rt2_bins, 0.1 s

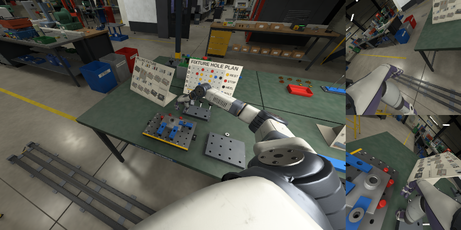R 600 -358 944, 3 3 -100, 85 52 4, 41, tips 15 19 125, 24 75 125, 6 74 125, -10 40 66, -21 39 60. L 412 464 1216, 0 0 -100, -100 0 0, 96, tips 15 12 123, 21 -106 124, 4 -106 125, -13 -107 122, -28 -104 102. Base. Head -28 47. Camera 121 -37 1497, 61 -32 -73, -47 -88 0

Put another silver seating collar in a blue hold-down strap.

0 135 125 127 127 129 114 147 128 128 128 128 128 128 128 128 128 128 128 128 128 128 128 128 128 128 128 128 128 0 128 128 128 128 128 128 128 128 128 128 128 128 128 128 128 128 128 128 128 128
